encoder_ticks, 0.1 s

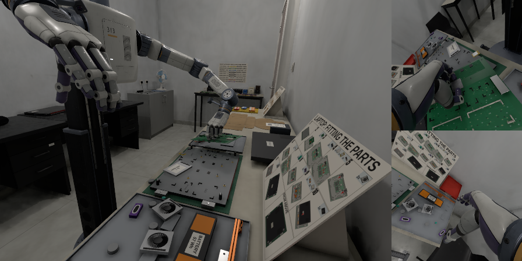R joints -4 145 -33 128 32 0 101, 414 -427 330, 0 0 -100, 100 0 0, 96, tips 15 -12 123, 21 106 124, 4 106 125, -13 107 122, -28 104 102. L joints 66 44 -95 81 117 -58 -85, 483 178 65, -4 0 -100, 28 96 -1, 13, tips 16 -27 108, 17 -65 109, 6 -45 63, -10 -43 56, -22 -42 51. Torso joints 815. Base. Camera 693 -665 380, -32 90 -30, 94 34 3
2001,3700,1670,3507,2415,2048,3198,96,15,-12,123,21,106,124,4,106,125,-13,107,122,-28,104,102,2796,2553,963,2972,3381,1388,1080,13,16,-27,108,17,-65,109,6,-45,63,-10,-43,56,-22,-42,51,815,0,0,2048

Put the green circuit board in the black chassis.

2002,3706,1669,3507,2417,2054,3200,96,15,-12,123,21,106,124,4,106,125,-13,107,122,-28,104,102,2815,2558,934,3004,3374,1467,1178,0,17,-44,99,20,-50,101,6,-45,63,-10,-43,56,-22,-42,51,812,0,0,2048
